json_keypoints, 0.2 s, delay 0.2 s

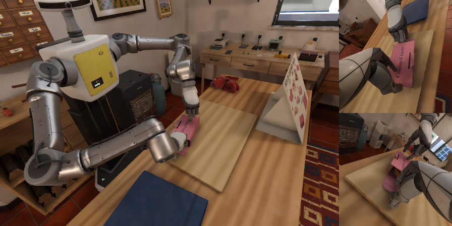R 622 -153 21, -1 17 -98, -2 98 17, 9, tips 16 31 124, 19 66 124, 7 47 80, -11 43 72. L 610 32 76, -6 8 -99, -58 81 10, 25, tips 14 -21 134, 16 -78 135, 6 -47 80, -11 -44 72. Base. Camera 824 -561 581, -38 70 -61, 90 42 -8
{"right": {"points": [622.6, -174.0, 139.3, 621.9, -167.3, 18.6, 621.4, -139.1, 23.6], "thumb": [16.4, 31.4, 123.8], "index": [18.8, 65.7, 123.5], "middle": [6.7, 46.8, 80.2], "ring": [-10.7, 43.4, 71.7]}, "left": {"points": [616.6, 21.5, 195.5, 596.4, 49.6, 78.4, 622.6, 13.4, 73.8], "thumb": [13.7, -21.2, 134.5], "index": [16.4, -78.1, 135.3], "middle": [6.3, -46.6, 80.3], "ring": [-10.8, -43.7, 71.6]}, "base": [0.0, 0.0, 0.000]}

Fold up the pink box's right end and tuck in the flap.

{"right": {"points": [623.9, -166.2, 156.8, 623.1, -155.0, 37.0, 622.7, -135.4, 40.5], "thumb": [19.4, 44.3, 119.7], "index": [18.6, 65.8, 123.6], "middle": [6.4, 46.9, 80.3], "ring": [-10.7, 43.8, 71.2]}, "left": {"points": [617.2, 20.5, 180.8, 591.7, 55.2, 65.6, 623.3, 11.7, 58.3], "thumb": [13.9, -21.1, 134.5], "index": [16.2, -96.3, 136.0], "middle": [6.2, -46.7, 80.5], "ring": [-10.8, -43.7, 71.7]}, "base": [0.1, 0.1, 0.000]}
